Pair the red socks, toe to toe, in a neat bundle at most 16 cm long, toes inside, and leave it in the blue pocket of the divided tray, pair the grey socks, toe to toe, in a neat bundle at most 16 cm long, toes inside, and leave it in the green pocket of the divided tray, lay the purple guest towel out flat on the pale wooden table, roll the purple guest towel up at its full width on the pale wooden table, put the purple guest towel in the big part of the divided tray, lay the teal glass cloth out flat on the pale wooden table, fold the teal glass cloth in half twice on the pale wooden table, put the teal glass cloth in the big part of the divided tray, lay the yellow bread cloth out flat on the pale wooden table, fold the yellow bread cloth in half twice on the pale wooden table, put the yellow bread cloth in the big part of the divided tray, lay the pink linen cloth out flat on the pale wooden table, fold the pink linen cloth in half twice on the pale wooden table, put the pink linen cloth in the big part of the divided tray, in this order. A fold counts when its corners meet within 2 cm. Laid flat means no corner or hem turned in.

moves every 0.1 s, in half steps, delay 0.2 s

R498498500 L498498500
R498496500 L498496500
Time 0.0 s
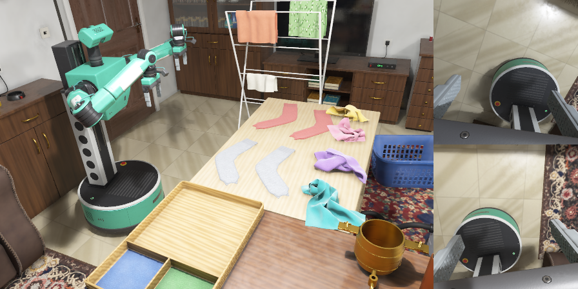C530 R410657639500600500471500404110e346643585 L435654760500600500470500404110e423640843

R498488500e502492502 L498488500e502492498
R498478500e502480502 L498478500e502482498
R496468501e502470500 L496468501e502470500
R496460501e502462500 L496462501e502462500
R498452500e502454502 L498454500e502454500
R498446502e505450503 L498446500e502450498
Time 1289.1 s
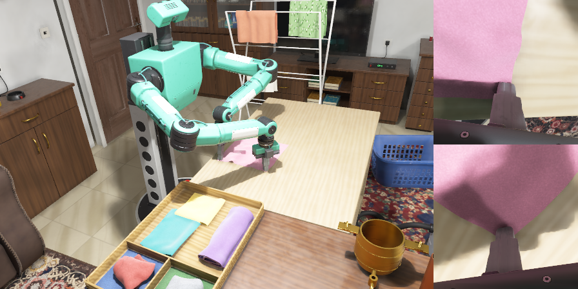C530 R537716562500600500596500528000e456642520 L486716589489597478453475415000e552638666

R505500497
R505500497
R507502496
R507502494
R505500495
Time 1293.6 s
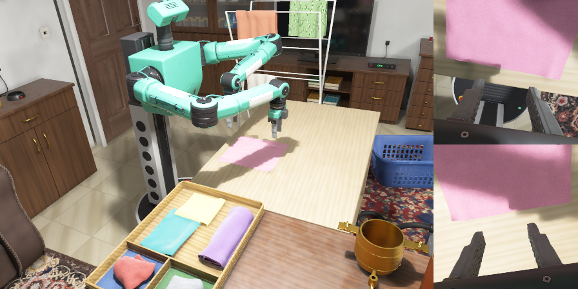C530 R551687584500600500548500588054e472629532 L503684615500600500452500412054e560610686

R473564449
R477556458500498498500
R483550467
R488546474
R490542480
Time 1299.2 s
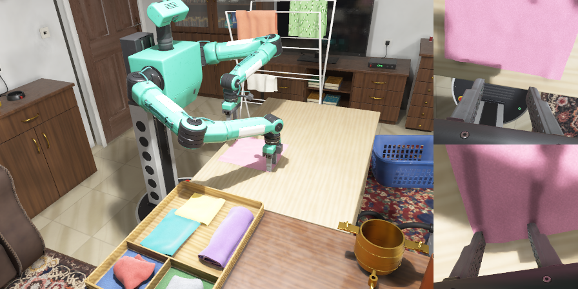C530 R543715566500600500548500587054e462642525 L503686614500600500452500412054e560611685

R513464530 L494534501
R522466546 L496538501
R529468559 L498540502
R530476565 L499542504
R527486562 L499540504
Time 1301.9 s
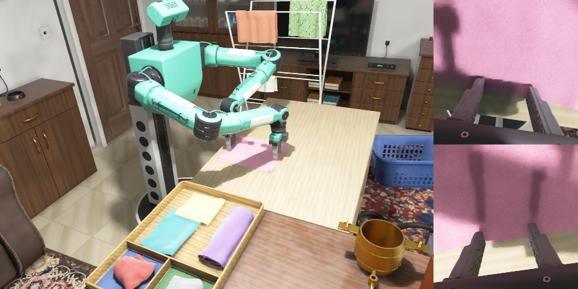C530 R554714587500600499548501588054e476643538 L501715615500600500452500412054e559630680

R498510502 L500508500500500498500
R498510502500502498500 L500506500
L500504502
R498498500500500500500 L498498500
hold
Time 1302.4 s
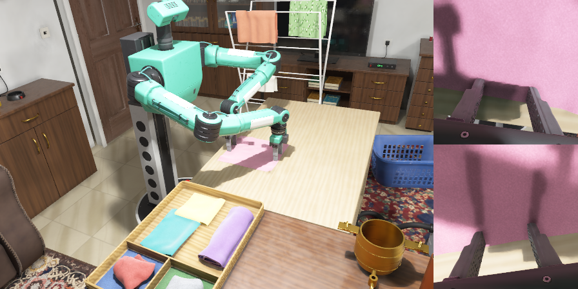C530 R554716587501600500548500587054e476645538 L501717615501600500452500412054e559631680

L498498500
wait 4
R496500499 L498500502
R495502497 L497502503
R495504497 L497504503
R498506498 L498506502
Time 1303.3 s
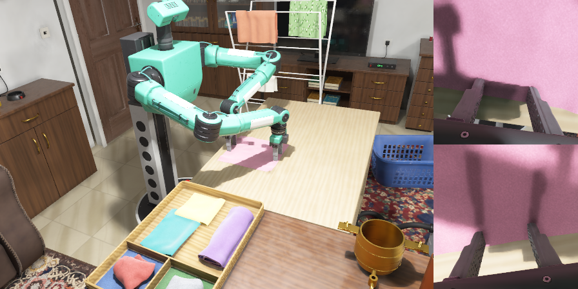C530 R554716587500600500548500588054e476644538 L501717615501600500452500412054e559631680

hold
R498504500500500500490 L498504502500500500490
R498504500500500500490 L498504502500500500490
L498504502500500500490
R498504500500500500503 L498504500500500500503
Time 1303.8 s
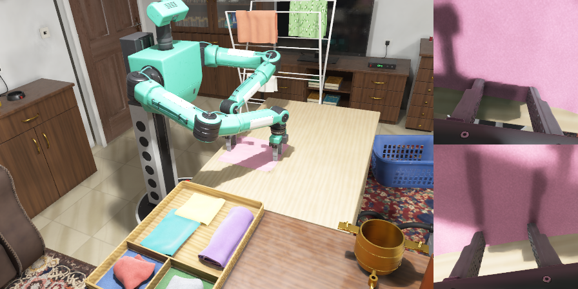C530 R554716587500600500548500588044e476645538 L501717615501600499452500412045e559631680

R498504500500500500494 L498502500500500500494
R498504500500500500490 L498502502500500500490
R498504500500500500496 L500504502500500500496
R498504500500500500503 L500504502500500500504
hold
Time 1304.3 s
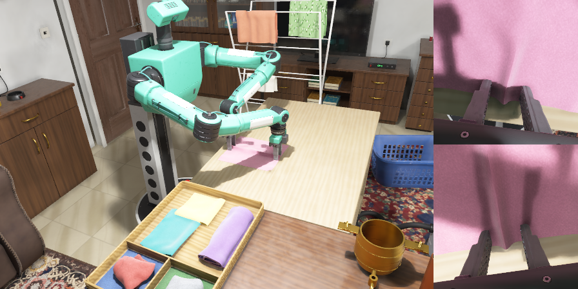C530 R554716587500600500548500588037e476645538 L501717615501600499452500412037e559631680

L498502500
R498504500500500500490 L498502500500500500490
R498504500500500500490 L498504502500500500490
L498504502500500500490
R498502500500500500504 L498504502500500500503
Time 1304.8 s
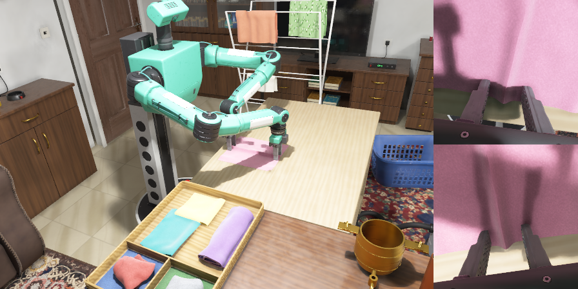C530 R554716587500600500548500588030e476644538 L501717615501600499452500412031e559631680

R498504500500500500495
R498504500500500500490 L500502500500500500495
hold
R498504500500500500503 L498504502500500500497
L498504502500500500490
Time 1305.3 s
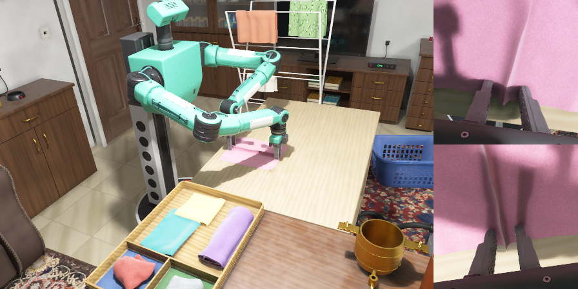C530 R554716587500600500548500588024e476645538 L501717615501600499452500412028e559631681

hold
L498504500500500500509
hold
hold
hold
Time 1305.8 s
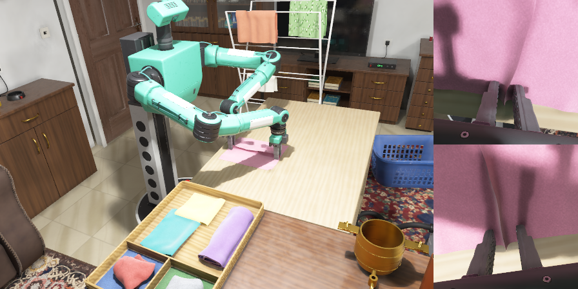C530 R554716587501600500548500588027e476644538 L501717615501600499452500412027e559631680

R498504500500502502490 L498502502500500500490
R498504500500502502490 L498502502500500500490
R498504500500500500490 L500504500500500500490
L500504500500500500503
hold
R498504500500500500490
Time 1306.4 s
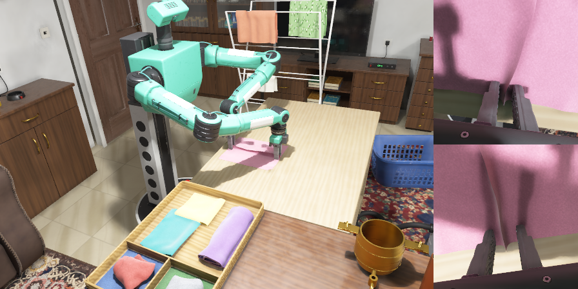C530 R554716587500600500548500588027e476645538 L501717615501600499452500413020e559631681

L498502502500500500490
L498502502500500500490
L498504500
L498504500500500500504
R498504500500500500496 L498504500500500500497
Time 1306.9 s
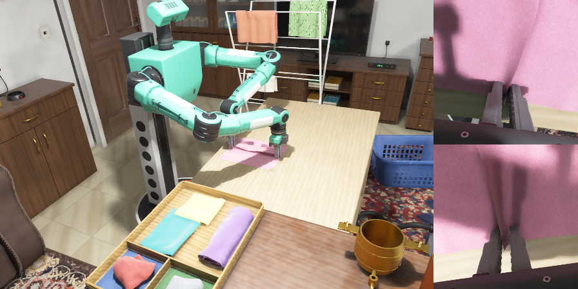C530 R554716587500600500548500588011e476645538 L501717615501600499452500413010e559631681

hold
R498504500500500500504
L500502502500500500504
R498504500500500500495 L500502500500500500495
L498504500
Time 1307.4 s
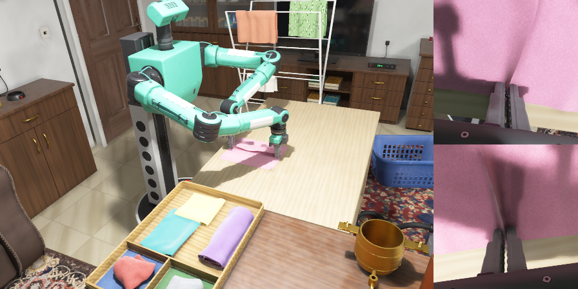C530 R554716587500600500548500588007e476645538 L501717615501600499452500413004e559631681

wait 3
L498502500
hold
hold
R498498500 L498496502
R496490501 L498488502
R497478503 L500476502
R497466505 L498466502
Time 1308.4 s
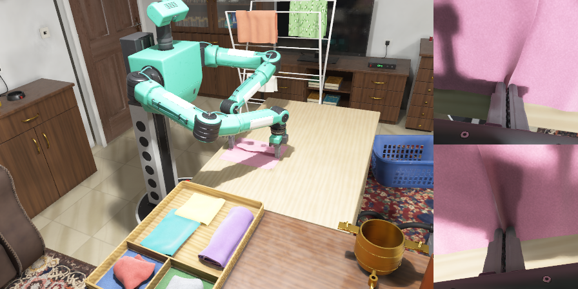C530 R554716586500600500548500588002e475644538 L501716615501600499452500412002e559631681

R495458505500500502500 L497462503
R495456505 L495460505502500500500
R497454505 L495456505
R497452503 L493452506
R495450505e502490500 L493450508e502466508
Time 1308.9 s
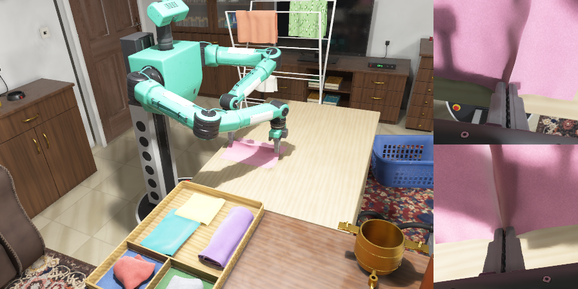C530 R553707588499600500548500588002e476639537 L501708616501600500452500412002e560625682

R492452510e502478498 L491448508
R490452512 L490450510
R488452513 L491454514
R486454519 L488456519
R487458523 L484460522
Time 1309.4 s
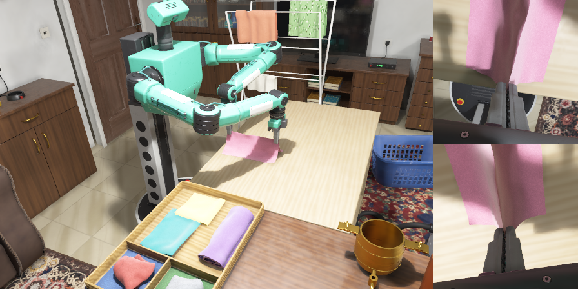C530 R552695589500600500548500588002e476633535 L499695618501600500452500413002e560617684

R483462528 L481464525
R483466526 L482470528
R481474527 L482476528
R481482525 L481482527
R482486528 L481488527
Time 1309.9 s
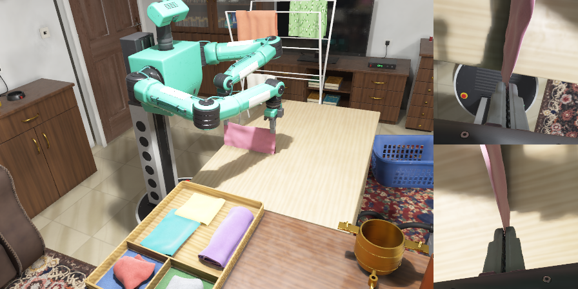C530 R548685595500600500548500588002e476629536 L495686624501600500452500412002e560612687

R485488528 L481490527
R487494525 L485494524
R489496517 L490496519
R494498509 L494498509
Le501496504
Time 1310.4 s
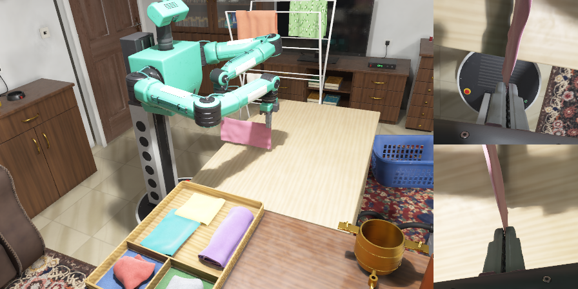C530 R544683602499600500548500588002e477628537 L491683630501600500452500413002e561611689

L498500500
hold
hold
hold
hold
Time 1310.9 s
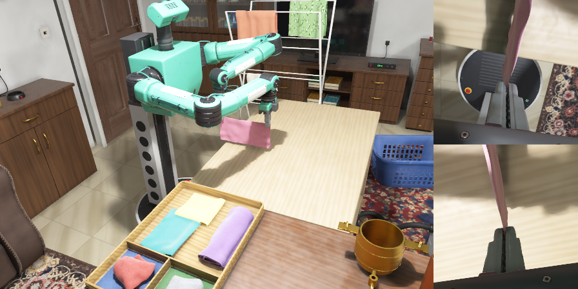C530 R544683602499600500548500588002e478628537 L491683631501600500452501413002e560610689

hold
hold
hold
hold
hold
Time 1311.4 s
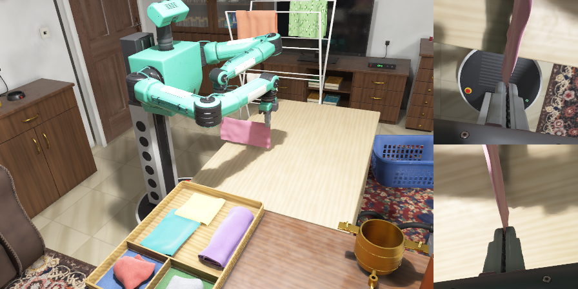C530 R544683602499600500548500588002e478628537 L491683631501600500452500412002e560610689

hold
hold
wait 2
R495504497502500498500 L495504497
R492508493503500497500 L492510491504500499500
R487514486505500497500 L488514482505502497500
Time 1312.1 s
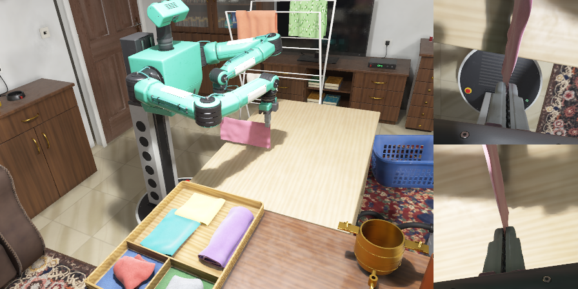C530 R544683602500600500548500588002e477629537 L491684631501600500452500412002e560610688

R485516479507500494500 L486516474507502496500
R484518475509500494500 L484516473509500494500
R484516473511500494500 L484516473511500494500
R482516471513500493500 L482514471511500494500
R481516469513500493500 L482512471511500494500
